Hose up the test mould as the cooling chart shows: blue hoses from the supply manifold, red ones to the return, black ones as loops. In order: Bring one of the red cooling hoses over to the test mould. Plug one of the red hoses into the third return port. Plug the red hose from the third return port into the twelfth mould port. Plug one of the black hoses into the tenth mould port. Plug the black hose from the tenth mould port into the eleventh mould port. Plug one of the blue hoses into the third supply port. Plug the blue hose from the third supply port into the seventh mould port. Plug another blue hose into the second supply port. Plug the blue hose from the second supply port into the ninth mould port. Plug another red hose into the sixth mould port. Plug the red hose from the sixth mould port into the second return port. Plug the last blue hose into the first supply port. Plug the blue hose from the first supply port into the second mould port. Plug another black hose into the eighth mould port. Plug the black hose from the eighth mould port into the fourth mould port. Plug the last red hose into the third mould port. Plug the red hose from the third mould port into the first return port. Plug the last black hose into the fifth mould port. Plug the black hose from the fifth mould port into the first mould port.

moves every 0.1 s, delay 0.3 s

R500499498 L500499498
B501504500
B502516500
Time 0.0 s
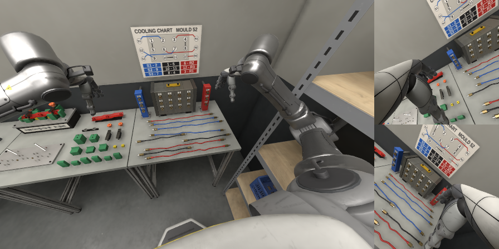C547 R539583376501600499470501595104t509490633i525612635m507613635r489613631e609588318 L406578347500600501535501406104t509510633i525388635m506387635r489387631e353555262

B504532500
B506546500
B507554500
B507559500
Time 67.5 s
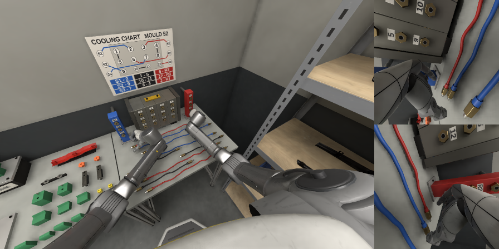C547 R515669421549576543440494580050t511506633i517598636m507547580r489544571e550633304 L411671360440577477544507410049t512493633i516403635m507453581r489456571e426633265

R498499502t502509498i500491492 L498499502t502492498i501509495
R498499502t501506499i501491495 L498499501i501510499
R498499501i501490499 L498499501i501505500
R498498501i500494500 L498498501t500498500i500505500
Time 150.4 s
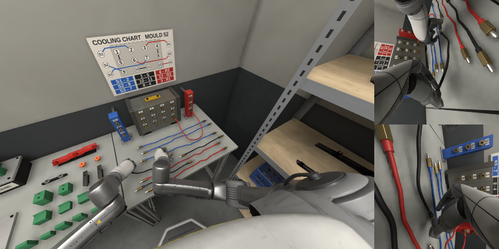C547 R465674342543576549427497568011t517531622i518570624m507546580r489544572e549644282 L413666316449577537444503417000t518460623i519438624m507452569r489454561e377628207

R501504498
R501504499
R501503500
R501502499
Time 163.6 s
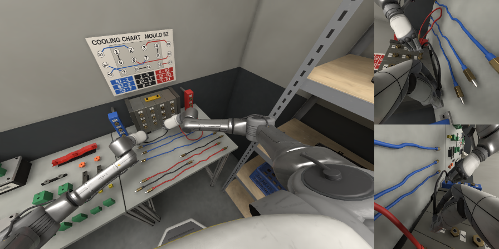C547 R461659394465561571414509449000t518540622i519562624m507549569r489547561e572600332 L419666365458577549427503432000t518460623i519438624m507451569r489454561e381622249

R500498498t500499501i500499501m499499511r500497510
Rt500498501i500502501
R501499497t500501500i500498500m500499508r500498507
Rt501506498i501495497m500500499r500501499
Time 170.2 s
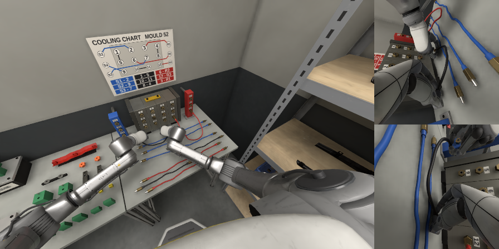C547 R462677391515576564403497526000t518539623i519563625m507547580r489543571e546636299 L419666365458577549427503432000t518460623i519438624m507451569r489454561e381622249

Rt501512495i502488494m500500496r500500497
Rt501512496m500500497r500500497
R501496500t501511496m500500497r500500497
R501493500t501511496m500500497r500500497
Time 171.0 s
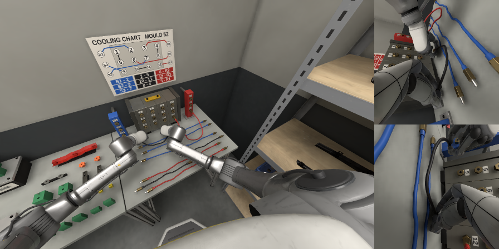C547 R462676391515576563403497526000t518540622i519562624m507548574r489543565e546636299 L419666365458577549427503432000t518460623i519438624m507451569r489454561e381622249

R502491499500492500500t501506498m500501498r500501499
R503492499500490499500r500502499
R502492500500489499500t501507498i501493497
R503492500499489500500t501508497i502492496
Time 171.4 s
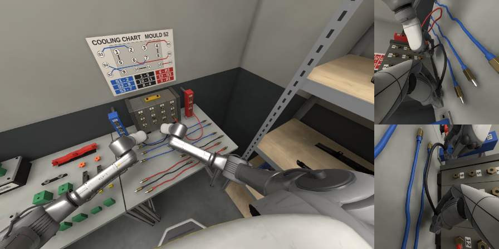C547 R462672391510576564402497519000t518540623i519562624m507548570r489544562e550634302 L419666365458577549427503432000t518460623i519438624m507451569r489454561e381622249

R503492500499490500500t501509497i502491496m500500499
R503492500500490500500t501510496i502490495r500500499
R502492499500489500500t501511496i501489495
R502493499499489499500t501512495i502488494
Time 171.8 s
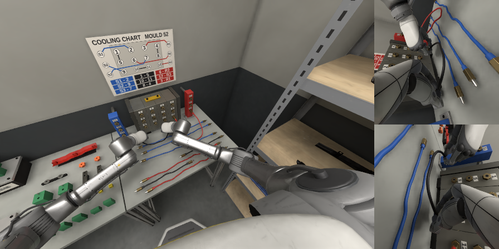C547 R463669390501576565400499504000t518540623i519562624m507548569r489546561e557630308 L419666365458577549427503432000t518460623i519438624m507451569r489454561e381622249

R502492500499489499500t501512495
R501493500500489500500t501512495
R501493500500489500500t501512495m500500499
R501493501500489499500
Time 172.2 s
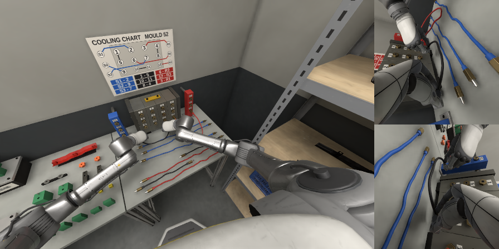C547 R463666390493576565401500489000t518540623i519562624m507548568r489546560e564623315 L419666365458577549427503432000t518460623i519438624m507451569r489454561e381622249

R501493501500490499500
R501493501500490499500
R500493500499489499500
R500493500499489499500
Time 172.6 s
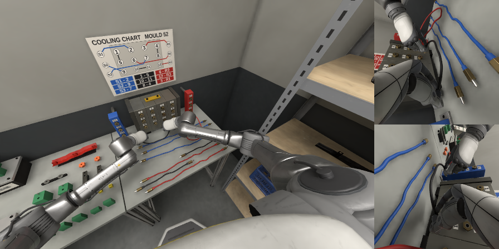C547 R463664391484575564403501474000t518540622i520562624m507548567r489546560e568615322 L419666365458577549427503432000t518460623i519438624m507451569r489454561e381622249

R500494500500490499500
R500495500500492499500
R501496499500494499500t501510496i501490495
R500496499500495500500t501511496i501489495
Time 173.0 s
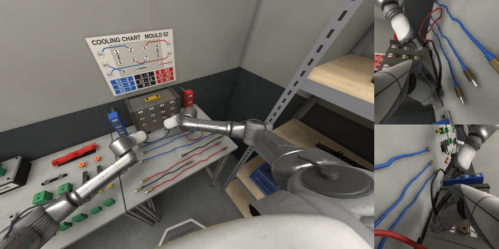C547 R463662391475576560408502460000t518540622i520562624m507548567r489546560e570605329 L419666365458577549427503432000t518460623i519438624m507451569r489454561e381622249

Rt501508497i501492496
Rt501506498i501494498
Rm500500501r500500501
Rt501506498
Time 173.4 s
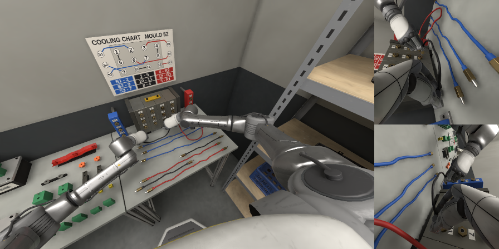C547 R462660391471575559412503453000t518540623i519562624m507548567r489546560e571599333 L419666365458577549427503432000t518460623i519438624m507451569r489454561e381622249

Ri501494497m500500502
hold
hold
hold
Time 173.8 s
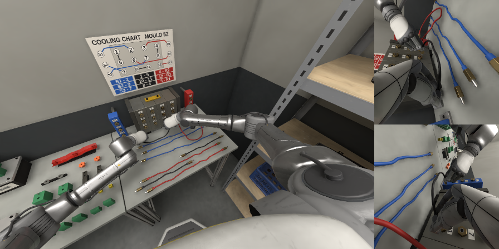C547 R462660391471576558412503453000t518540623i519562624m507548568r489546561e570598333 L419666365458577549427503432000t518460623i519438624m507451569r489454561e381622249

hold
R500499497
hold
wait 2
R500498500500499500500
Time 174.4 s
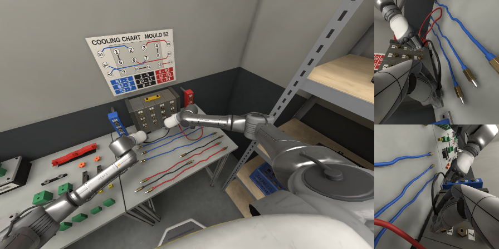C547 R462660391471576558412503453000t518540623i519562624m507548569r489546561e570598333 L419666365458577549427503432000t518460623i519438624m507451569r489454561e381622249

R499497501501498500500
R499496502502498501500
R499497502502498501500
hold
hold
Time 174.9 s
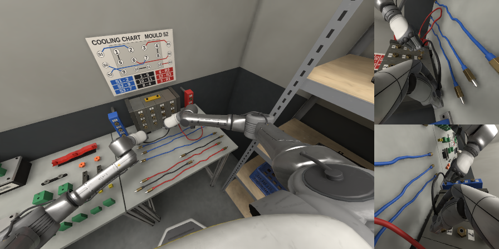C547 R462660392470575558413503451000t518540623i519562624m507548569r489546561e570597334 L419666365458577549427503432000t518460623i519438624m507451569r489454561e381622249

hold
R500498499
R499498500
hold
R499499500
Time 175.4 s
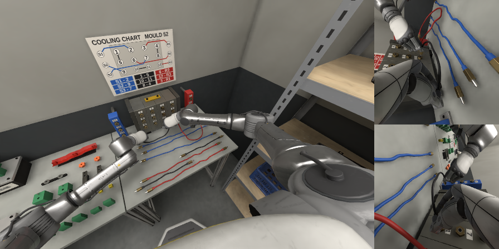C547 R462660392468574559413503450000t518540623i519562624m507548569r489546561e570597334 L419666365458577549427503432000t518460623i519438624m507451569r489454561e381622249

R499499500
R499498500
R499498499
R499499499
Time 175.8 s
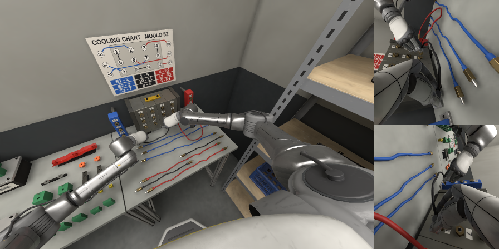C547 R461659393468574559413503450000t518540623i519562624m507548569r489546561e569597334 L419666365458577549427503432000t518460623i519438624m507451569r489454561e381622249

R499499500
R499499500
R499499500
R499499501
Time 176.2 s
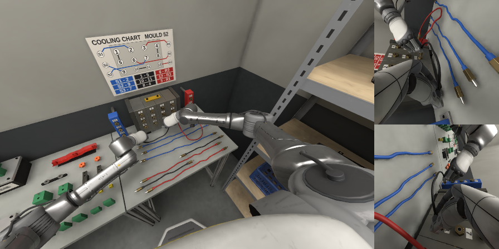C547 R461659394468574559413503450000t518540623i519562624m507548569r489546561e569596335 L419666365458577549427503432000t518460623i519438624m507451569r489454561e381622249

R499498501
R499498501t501507498i501493497
R500499499t501508497i502492496m500500499
Rt501509497
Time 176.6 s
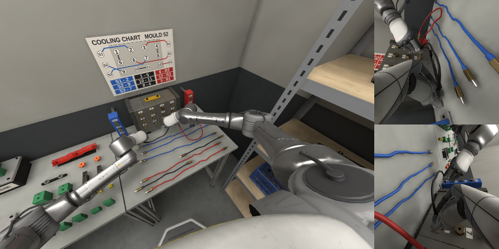C547 R460659394468574559413503450000t518540623i519562624m507548569r489546561e568596335 L419666365458577549427503432000t518460623i519438624m507451569r489454561e381622249

Rt501509497r500500499
Rt501508497m500500499
Rt501508497
hold
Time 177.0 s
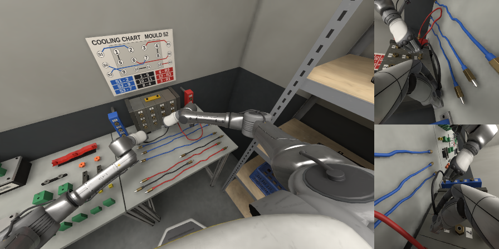C547 R460659395468574559413503450000t518540623i519562624m507548569r489546561e568596335 L419666365458577549427503432000t518460623i519438624m507451569r489454561e381622249

Rt501509497i501491496
R500499499t501512496i501488495
R499499500t501514495i502487494
R499499501t501512495i502488494
R498498502t502515494i503486493
Rt502517493i503484491
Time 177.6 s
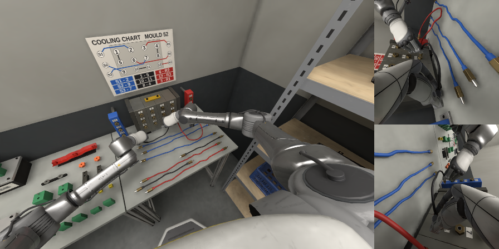C547 R460660395468574559413503450000t518540623i519562624m507548568r489546560e568596335 L419666365458577549427503432000t518460623i519438624m507451569r489454561e381622249

R497498502t502520492i504482490
Rt502522491i503479488
R497498501t503524489i505478486
R497498502t503525488i505477486
